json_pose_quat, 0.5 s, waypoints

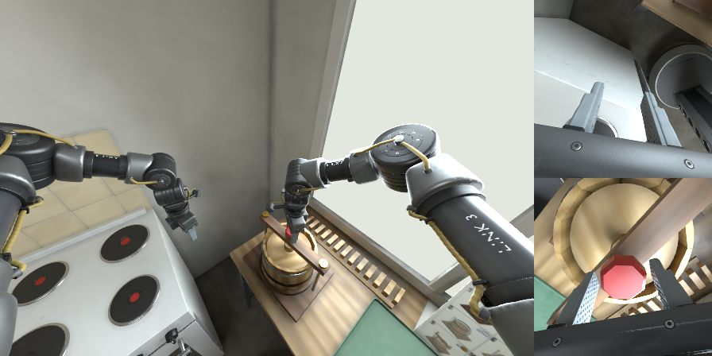R 551 -48 274, 0 0 -100, 97 24 0, 61. L 500 331 293, 0 0 -100, -56 -83 0, 44. Base. Camera 136 8 862, 78 7 -62, 9 -100 0
{"right": {"position": [0.551, -0.048, 0.274], "rotation": [0.000, 0.618, 0.786, 0.000], "gripper": 0.061}, "left": {"position": [0.500, 0.331, 0.293], "rotation": [0.000, -0.956, 0.292, -0.001], "gripper": 0.044}, "base": [0.000, 0.000, 0.000]}

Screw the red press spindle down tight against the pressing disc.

{"right": {"position": [0.551, -0.048, 0.275], "rotation": [0.000, 0.257, 0.966, 0.000], "gripper": 0.015}}
